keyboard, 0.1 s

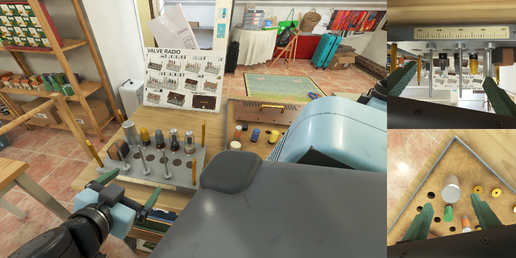R 479 318 357, 0 100 0, -75 0 -66, 62. L -146 364 224, 21 45 87, -92 -20 33, 110. Base. Head -55 40. Camera 1319, 0 64 77, 100 0 0

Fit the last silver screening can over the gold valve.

R> f3
